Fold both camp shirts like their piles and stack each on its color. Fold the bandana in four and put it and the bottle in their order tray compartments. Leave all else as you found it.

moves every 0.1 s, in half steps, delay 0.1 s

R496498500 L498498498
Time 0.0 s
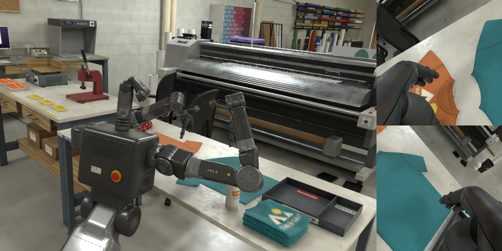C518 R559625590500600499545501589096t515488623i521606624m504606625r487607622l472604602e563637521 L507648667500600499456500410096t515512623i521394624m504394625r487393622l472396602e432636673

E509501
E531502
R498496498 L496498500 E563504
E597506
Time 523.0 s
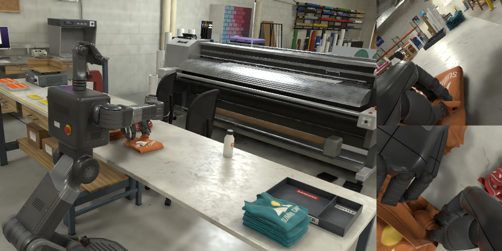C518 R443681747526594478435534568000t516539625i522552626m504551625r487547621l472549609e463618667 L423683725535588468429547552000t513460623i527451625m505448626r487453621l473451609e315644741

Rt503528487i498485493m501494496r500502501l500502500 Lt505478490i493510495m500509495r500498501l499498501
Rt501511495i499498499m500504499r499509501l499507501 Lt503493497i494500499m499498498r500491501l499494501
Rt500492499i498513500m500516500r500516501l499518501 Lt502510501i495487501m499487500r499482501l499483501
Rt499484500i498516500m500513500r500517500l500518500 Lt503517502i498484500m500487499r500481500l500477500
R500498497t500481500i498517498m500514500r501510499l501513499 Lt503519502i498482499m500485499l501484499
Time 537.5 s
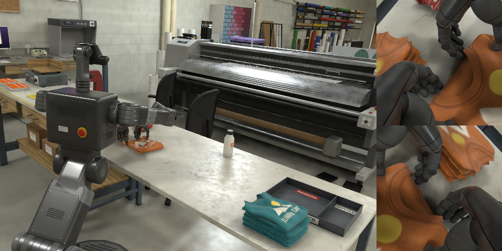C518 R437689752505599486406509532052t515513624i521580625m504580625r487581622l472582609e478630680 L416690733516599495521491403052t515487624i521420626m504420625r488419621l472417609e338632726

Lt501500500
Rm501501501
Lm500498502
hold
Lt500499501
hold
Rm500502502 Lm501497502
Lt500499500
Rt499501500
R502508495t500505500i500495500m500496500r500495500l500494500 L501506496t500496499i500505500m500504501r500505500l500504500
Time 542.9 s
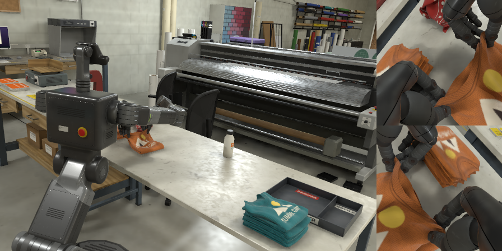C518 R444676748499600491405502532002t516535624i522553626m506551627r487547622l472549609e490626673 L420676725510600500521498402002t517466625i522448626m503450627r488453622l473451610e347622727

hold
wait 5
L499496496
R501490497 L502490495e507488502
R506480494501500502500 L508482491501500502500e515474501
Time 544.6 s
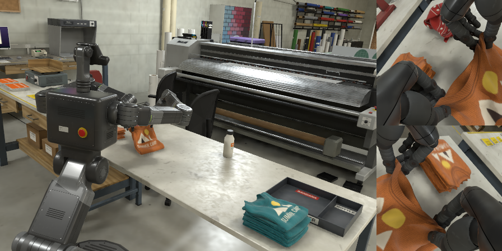C518 R451661740495600496405497532002t516535624i522553626m506551627r487547622l472549609e501620663 L428661719506600504521503402002t517466625i522448626m503450627r488453622l473451610e361599724

R523452469504500505500e528482469 L524450473505502502500e536448475
R526446470503500503500 L528448471506502504500e538460474
R525452468503502503500 L526452470504502505500e536472475
R520446472506502504500 L521450474506502504500e530472477
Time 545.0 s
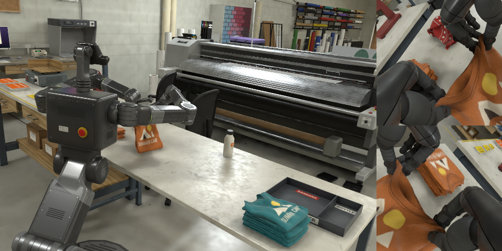C518 R456651735493600499406494532002t516535624i522553626m506551627r487547622l472549609e506616657 L433652714503600507520507402002t517465625i522448626m503450627r488453622l473451610e369590719

R513452476504504505500 L510452480505504502500e518464479
R503448484503504503500 L502448487505506502500e506456481
R494450489503508503500 L489448493503510503500
R487448492503512503500 L481446500503512501500
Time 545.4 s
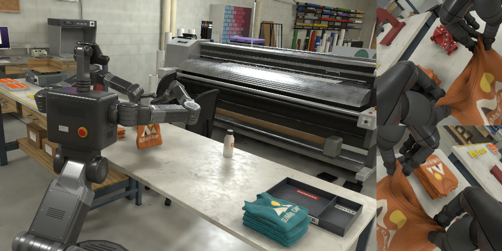C518 R459642731490599502407490534002t516535624i522553626m506552627r487547622l472549609e509614653 L436643711501599511517510402001t517465625i522448626m503450627r488453622l473451610e370583716

R481450494503514501500 L473448507503514501500
R477454495503514501500 L467452509503514501500e459458503
R478462497503512501500 L470462510501510502500e461456498
R482470498 L475470508501506502500e470460493
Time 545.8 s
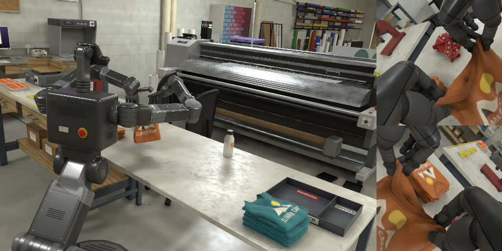C518 R455633730489599505410488542002t516535624i522553626m506552627r487547622l472549609e510610651 L431634712501599512508512401001t517465625i522448626m503450627r488453622l473451610e362575716

R489484499500504500500 L486486503501504502500e484482497
Le493490498
hold
L497500499
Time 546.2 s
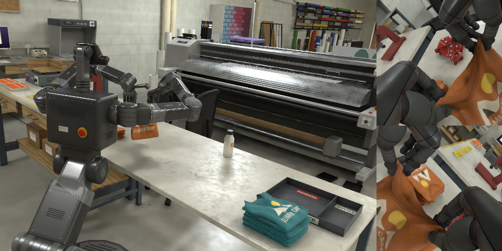C518 R454630731489599506411488545002t516535624i522553626m506552627r487547622l472549609e510610652 L429631713500599512506512401001t517465625i522448626m503450627r488453622l473451610e360573716

hold
R497498497
hold
hold
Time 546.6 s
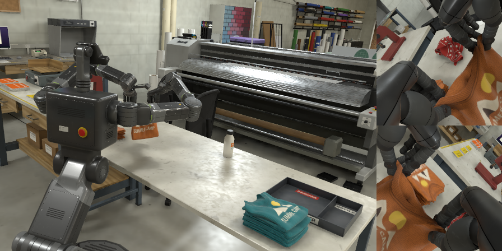C518 R454631730489599505411488545002t516535624i522553626m506552627r487547622l472549609e510610652 L429631713500599512506512401001t517465625i522448626m503450627r488453622l473451610e360573716

hold
hold
hold
hold
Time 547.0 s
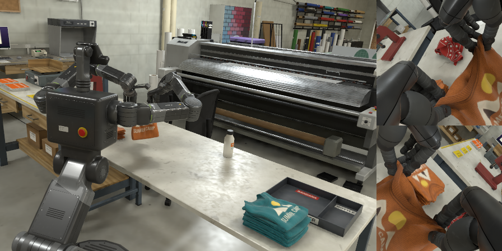C518 R454631730489599506411488545002t516535624i522553626m506552627r487547622l472549609e510610652 L429631713500599512506512401001t517465625i522448626m503450627r488453622l473451610e360573716

hold
hold
hold
hold
